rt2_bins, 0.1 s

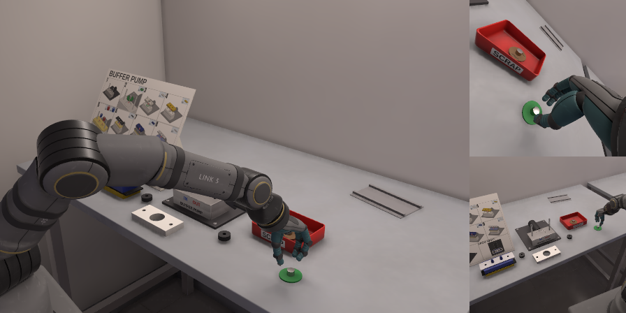R 539 -197 897, 0 0 -100, 99 -16 0, 27, tips 12 20 105, 18 59 105, 4 60 105. Base. Camera -79 -747 1459, 60 70 -38, 76 -65 0

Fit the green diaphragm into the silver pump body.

0 129 128 125 128 128 128 168 128 128 128 128 128 128 128 128 128 128 128 128
